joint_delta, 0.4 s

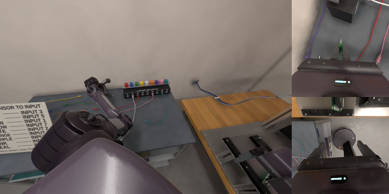R joints 147 46 -115 137 -74 39 -149, 325 -157 1118, 0 0 -100, -56 -83 0, 110. L joints 30 14 83 86 -19 -99 -88, 349 674 886, 44 4 -90, -34 -92 -20, 11. Torso joints 750. Base. Head 42 45. Camera 115 56 1463, 52 47 -71, 67 -74 0

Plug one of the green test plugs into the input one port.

R500500501500500500501500 L462366452654551584614489 B500500500
